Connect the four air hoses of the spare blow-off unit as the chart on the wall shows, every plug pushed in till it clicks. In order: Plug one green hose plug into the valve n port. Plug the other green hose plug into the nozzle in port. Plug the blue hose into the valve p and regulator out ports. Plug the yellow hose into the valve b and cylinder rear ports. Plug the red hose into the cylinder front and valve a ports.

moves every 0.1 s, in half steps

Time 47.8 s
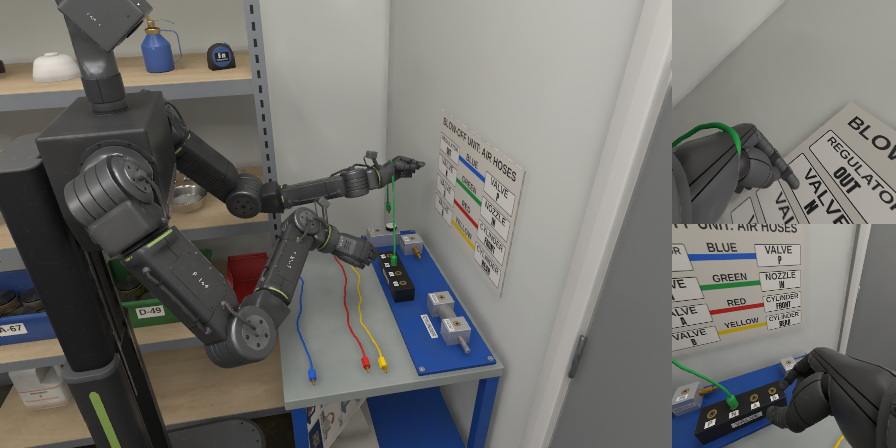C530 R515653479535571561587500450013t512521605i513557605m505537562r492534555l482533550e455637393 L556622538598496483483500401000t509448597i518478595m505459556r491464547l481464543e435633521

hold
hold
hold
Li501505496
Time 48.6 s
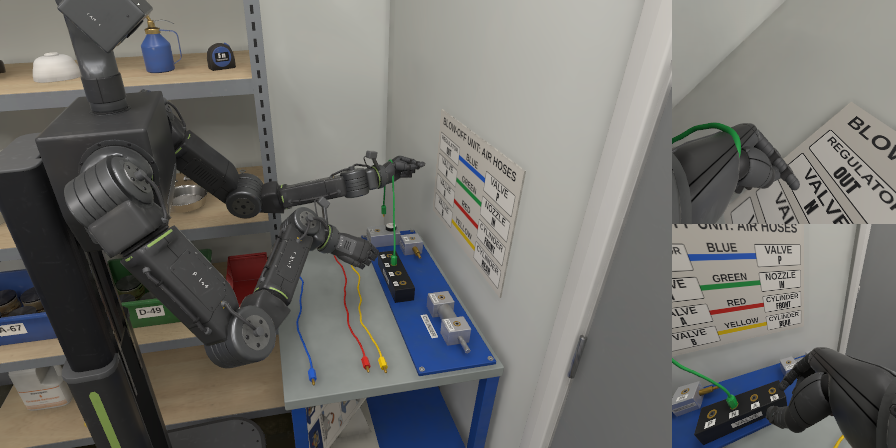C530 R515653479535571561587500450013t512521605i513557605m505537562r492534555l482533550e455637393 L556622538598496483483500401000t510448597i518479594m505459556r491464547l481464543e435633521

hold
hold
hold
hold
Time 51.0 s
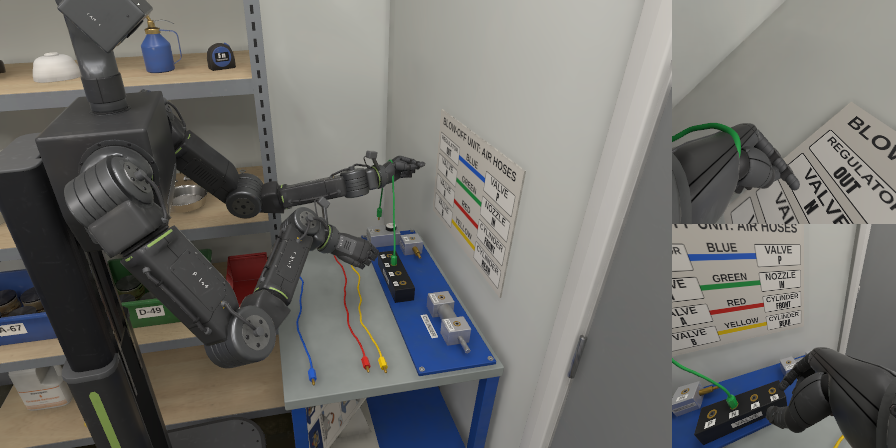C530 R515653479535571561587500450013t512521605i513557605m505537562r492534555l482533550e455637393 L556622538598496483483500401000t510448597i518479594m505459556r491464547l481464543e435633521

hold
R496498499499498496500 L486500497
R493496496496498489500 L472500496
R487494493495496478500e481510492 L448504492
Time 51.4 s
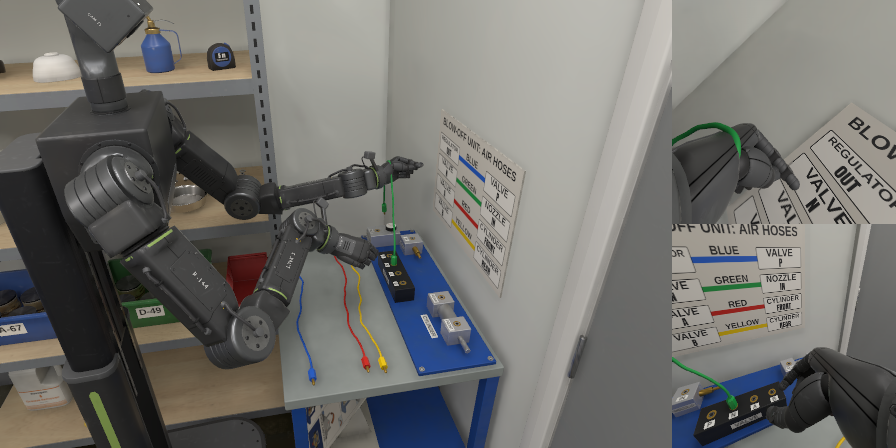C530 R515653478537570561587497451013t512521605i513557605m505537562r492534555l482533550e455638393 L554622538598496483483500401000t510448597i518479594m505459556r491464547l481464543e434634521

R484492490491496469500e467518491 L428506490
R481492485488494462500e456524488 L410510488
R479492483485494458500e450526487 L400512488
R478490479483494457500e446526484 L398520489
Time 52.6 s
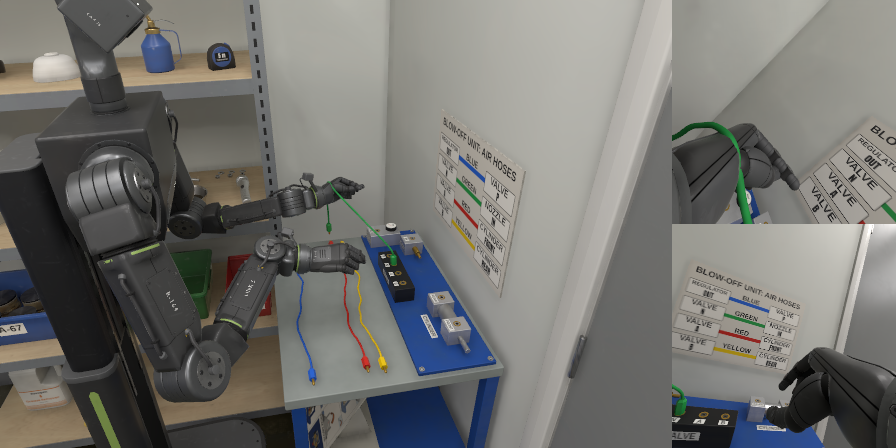C530 R508649462563568538578443473013t512521605i513557605m505537562r492534555l482533550e438643380 L514636535599501483483500401000t510448597i518479594m505458556r491464547l481464543e394649522

R489502424452500495500e463496457 L444550492503500515500
R493506421452500495500e459494456 L458552488504500519500
R496510419454498496500e466488451 L468552480503502521500
R497512421454498502500e481480447 L479552473503502523500
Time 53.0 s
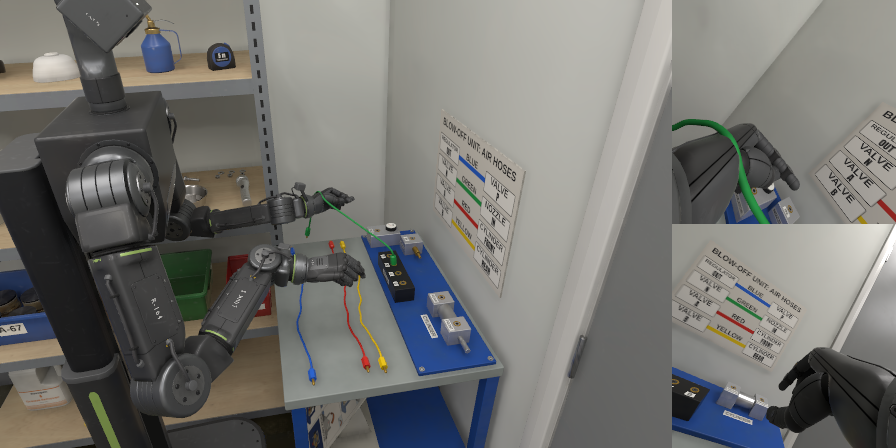C530 R507650449565574520576436490013t512521605i513557605m505537562r492534555l482533550e432642372 L507644533598510484483500401000t510448597i518479594m505458556r491464547l481464543e387650520

R501514422457498509500 L487552466504502526500
R504514427459498517500e504474454 L492554463504502528500e503498507
R507514434462496524500e504478464 L494554462506502528500e507498506
R507514440464496531500 L496554462504500528500e510500502
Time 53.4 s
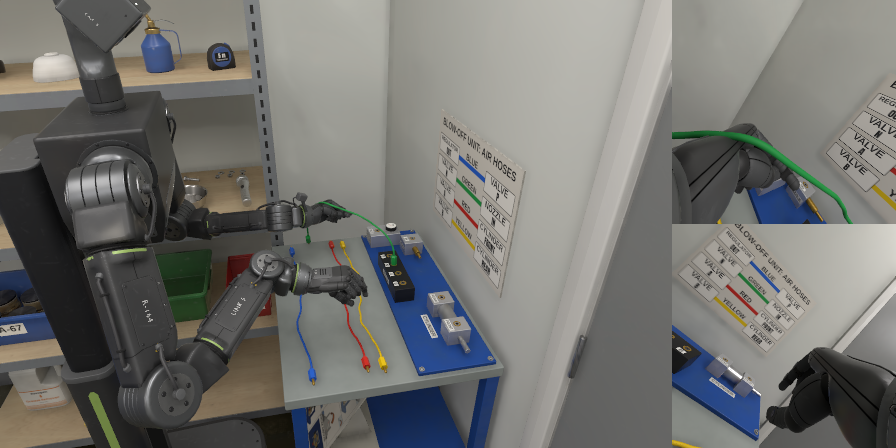C530 R508653435557582501582443507013t512521605i513557605m505537562r492534555l482533550e431638365 L506654527595526483483500402000t510448597i518479594m505458556r491464547l481464543e386650521

R508512446467496536500 L496552462506500528500
R509512451469494538500 L496552462504500528500t504496498i499498502
R508510455473494539500 L494550462506500530500t503501501i499493505m500500499r500499498l500500499e517500496
R507508461476494535500 L492550461505500532500t503506503i499489507m500500498l500499498e519500498
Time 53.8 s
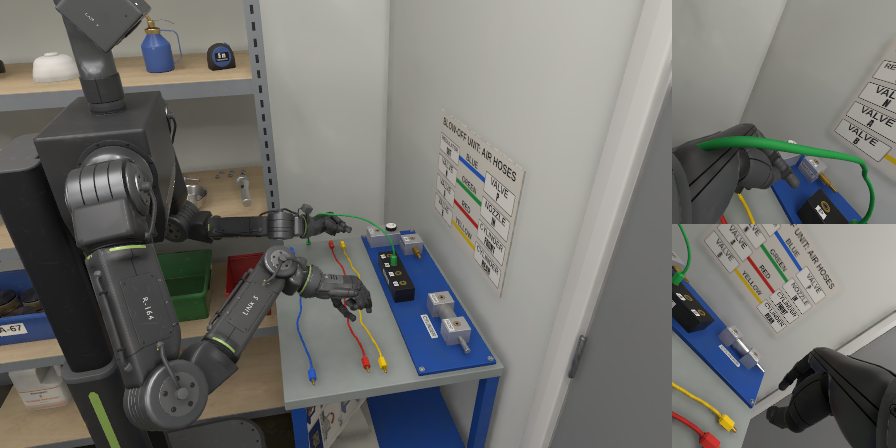C530 R509655427540591488591462518013t512521605i513557605m505537562r492534555l482533550e436634360 L505663521590541485483500401000t509450598i518476597m505458556r491463546l481464542e388650519

R505506468481494531500 L491548459507502534500t502511505i498485508e525498506
R503504478485496521500 L491548459506502536500t503512504i499485507m501503500r500501502l501501501e531498509
R501502488491498514500 L491548459506500536500t503510503m501504501r500502504l501502504e533498501
L491548459508500539500i501494503m500504502r500502505l501502504
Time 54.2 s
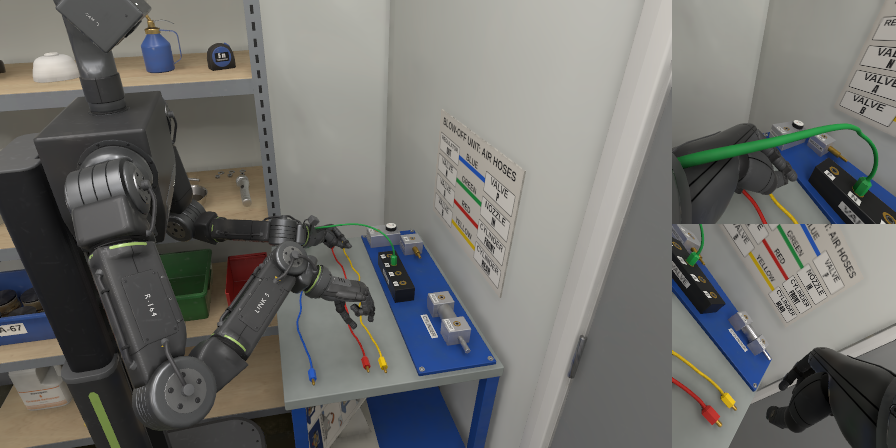C530 R509656423530594482594475522013t512521605i513557605m505537562r492534555l482533550e440630359 L504672514581557486483500401000t508458600i516467602m506461556r492465548l482465544e392650520

L489546459508500539500t503504501i501495502l501501503
L486542462506500536500i501495502
L481536467507500534500
L475526476506500530500e507504471
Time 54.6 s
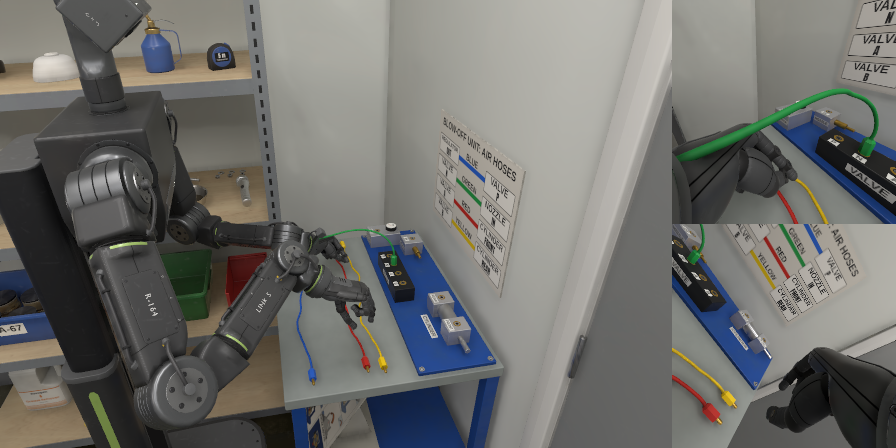C530 R509656423529594481594476522013t512521605i513557605m505537562r492534555l482533550e440630359 L501679508568573489483500401000t508458600i517466602m505463557r492465551l482466546e396650516

L469516485504502528500i501495502e497504477
L463510492503500525500t502503501
L460504495503500523500
L458500497503500521500
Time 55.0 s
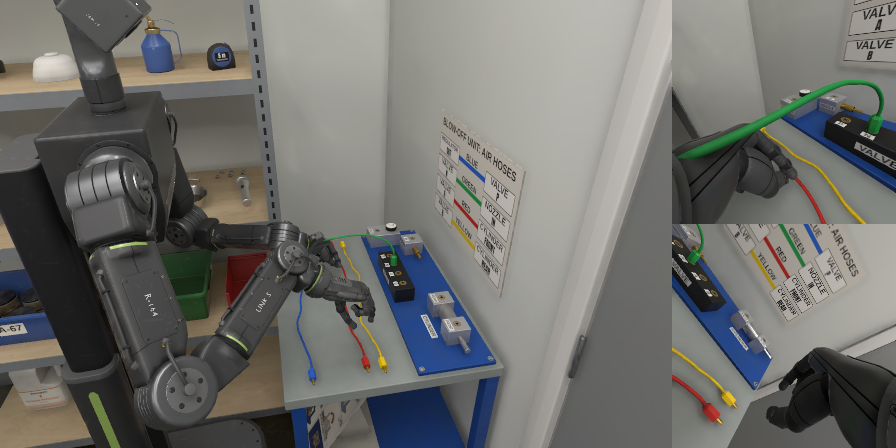C530 R509656423529594481594476522013t512521605i513557605m505537562r492534555l482533550e440630359 L496681507557581490483500401000t508459600i517465603m505463557r492465551l482466546e395651513

L460496497504500519500i501496502e483502484
L461486499503500515500e479502477
L463474500504500511500e473502463
L467462503e469502456
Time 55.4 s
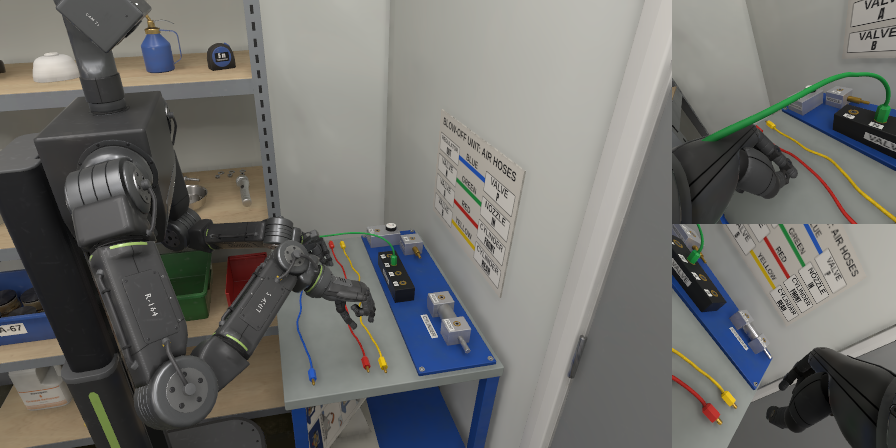C530 R509656423529594481594476522013t512521605i513557605m505537562r492534555l482533550e440630359 L490679506551586491483500402000t508459600i518463604m505463557r492465551l482466546e392651510

L468454507e466502449
L472454508t501502501e470500452
L474460508e476498460
L482472506e484498472
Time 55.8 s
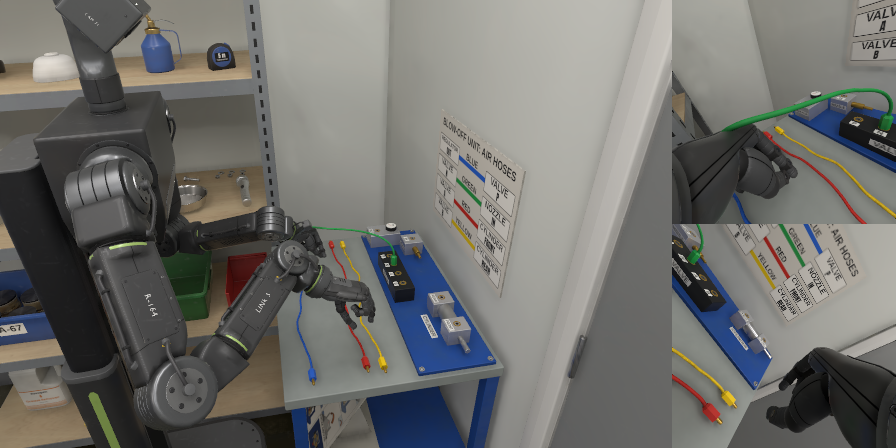C530 R509656423529594481594476522013t512521605i513557605m505537562r492534555l482533550e440630359 L486673507549587491482500402000t508460600i518463604m505463557r492465551l482466546e387651502

L488482506e492498482
L493492503500500500500
hold
hold
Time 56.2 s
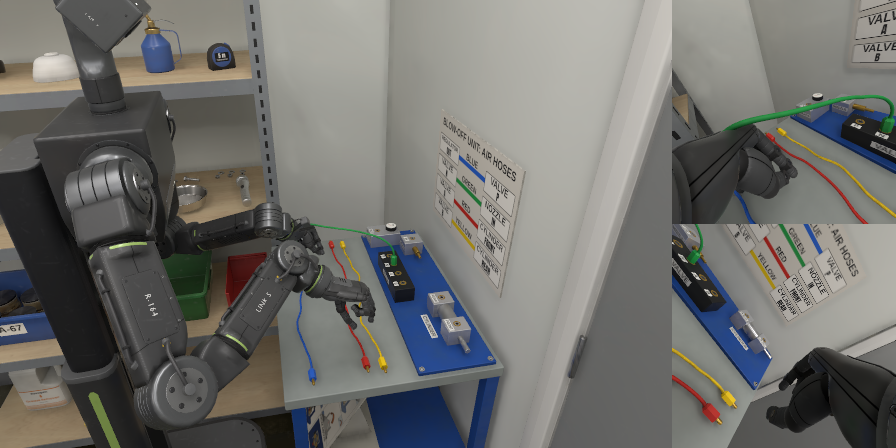C530 R509656423529594481594476522013t512521605i513557605m505537562r492534555l482533550e440630359 L485671507549587491482500402000t508460600i518463604m505463557r492465551l482466546e386651500

hold
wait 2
R498498502 L496496501
L494496501
L494496501
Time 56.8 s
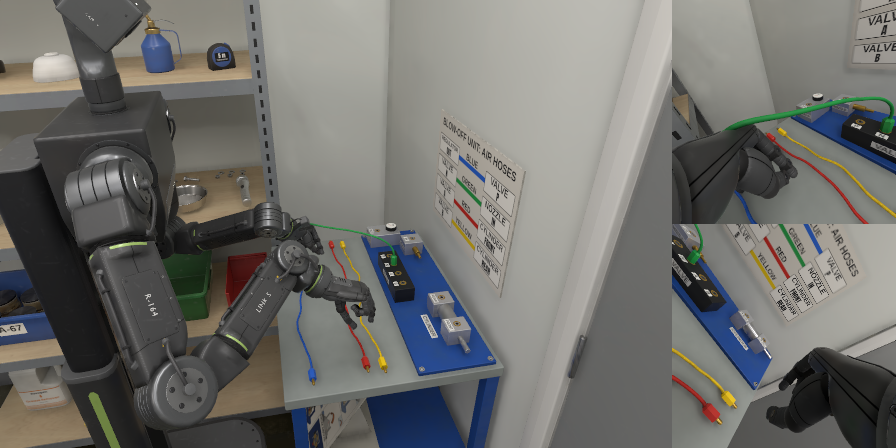C530 R509656423529594481594476522013t512521605i513557605m505537562r492534555l482533550e440630359 L484670507549587491483500402000t508460600i518463604m505463557r492465551l482466546e385651500

hold
L496498501
R498498502
hold
Lt502502501
L498500500
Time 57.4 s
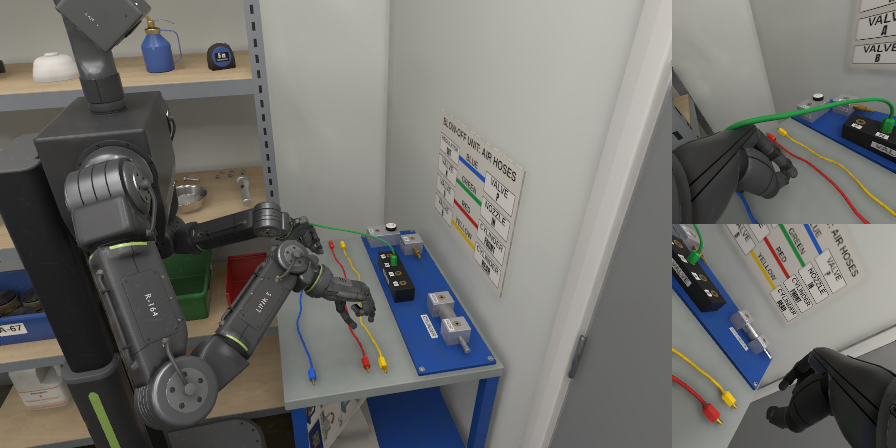C530 R509656423529594481594476522013t512521605i513557605m505537562r492534555l482533550e440630359 L484670507549587491483500402000t508460600i518463604m505463557r492465551l482466546e385651500

L502506498498500498500
L507514495497498497500e507500506
L514524493493498494500
L521530490491498494500
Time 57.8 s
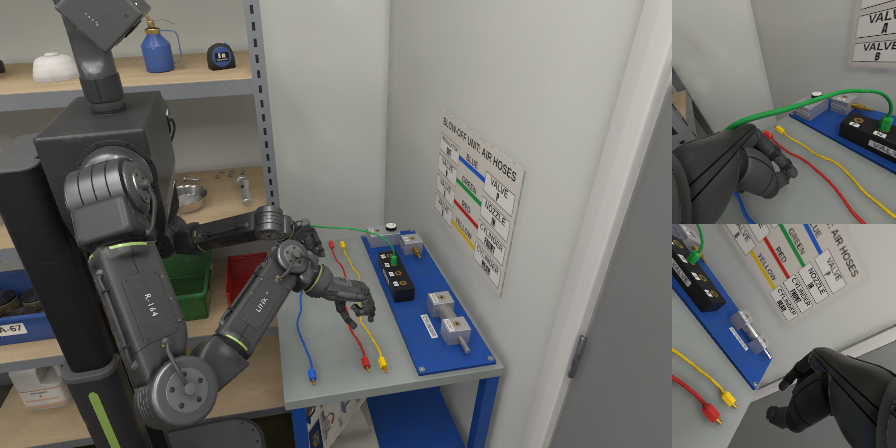C530 R509656423529594481594476522013t512521605i513557605m505537562r492534555l482533550e440630359 L486673506551586490483498401000t508460600i518463604m505463557r492465551l482466546e386651500

L523536489491498494500e515502505
L525538487489498493500e519502508
L526538483490496492500e522502511
L525532479487494493500e528500514
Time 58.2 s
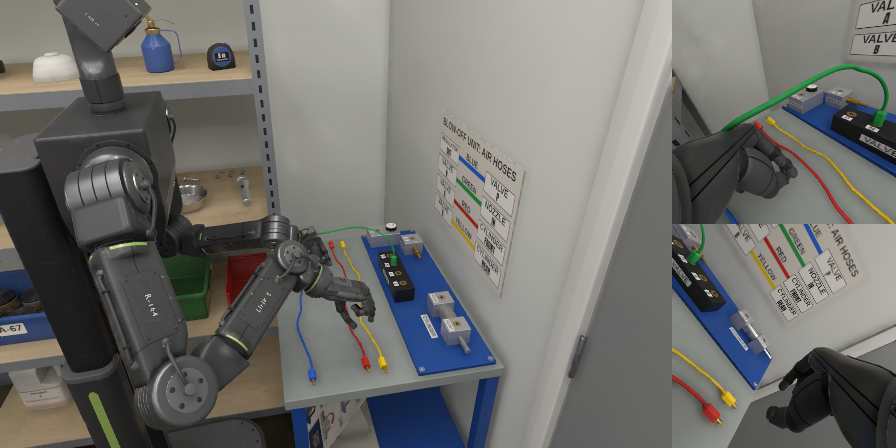C530 R509656423529594481594476522013t512521605i513557605m505537562r492534555l482533550e440630359 L490679504554583486485494401000t508460600i518463604m505463557r492465551l482466546e388651501

L527522471485490495500e531500507
L526512465480488496500e535498498
L526506459479486495500e541498493
L526502457478486497500e542496495
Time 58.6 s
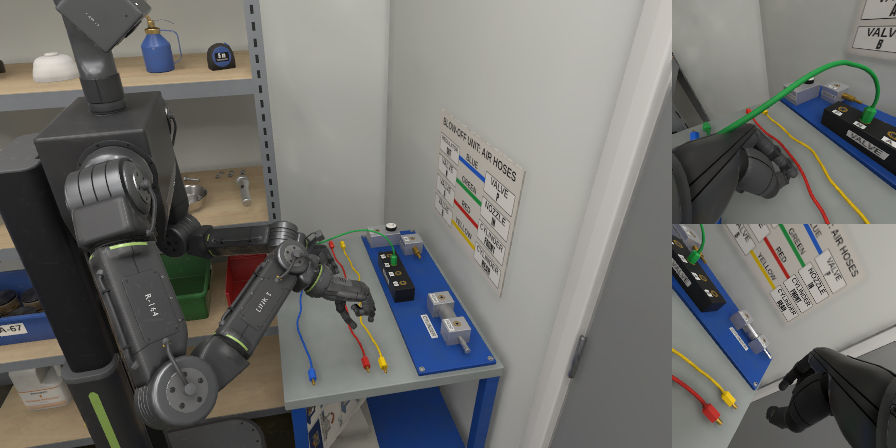C530 R509656423529594481594476522013t512521605i513557605m505537562r492534555l482533550e440630359 L495681498558580482491484402000t508460600i518463604m505463557r492465551l482466546e393651502

L524502456480486498500e545494500
L524500456482486498500e546494498
L522498456484488498500e539494490
L520494455488492499500e534494477
